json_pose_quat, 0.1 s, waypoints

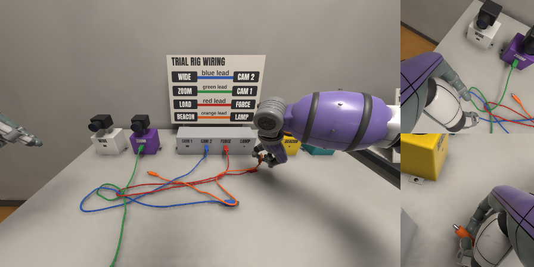R 573 -217 47, 31 29 -91, -15 -93 -35, 2, tips 19 34 106, 18 58 108, 6 45 63, -11 43 55. L 417 338 242, 5 -66 -75, -61 -62 50, 10, tips 15 -29 124, 15 -65 126, 6 -43 74, -10 -40 66. Base. Camera 203 1 391, 85 1 -52, 1 -100 0
{"right": {"position": [0.573, -0.217, 0.047], "rotation": [0.164, -0.971, 0.103, -0.142], "gripper": 0.002, "thumb": [0.019, 0.034, 0.106], "index": [0.018, 0.058, 0.108], "middle": [0.006, 0.045, 0.063], "ring": [-0.011, 0.043, 0.055]}, "left": {"position": [0.417, 0.338, 0.242], "rotation": [0.328, 0.888, -0.292, 0.137], "gripper": 0.010, "thumb": [0.015, -0.029, 0.124], "index": [0.015, -0.065, 0.126], "middle": [0.006, -0.043, 0.074], "ring": [-0.010, -0.040, 0.066]}, "base": [0.000, 0.000, 0.000]}

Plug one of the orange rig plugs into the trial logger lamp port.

{"right": {"position": [0.575, -0.215, 0.050], "rotation": [0.189, -0.967, 0.103, -0.136], "gripper": 0.001, "thumb": [0.020, 0.043, 0.102], "index": [0.020, 0.049, 0.103], "middle": [0.006, 0.045, 0.062]}, "left": {"rotation": [0.331, 0.888, -0.291, 0.133], "gripper": 0.011, "thumb": [0.015, -0.030, 0.124], "index": [0.015, -0.065, 0.125]}}
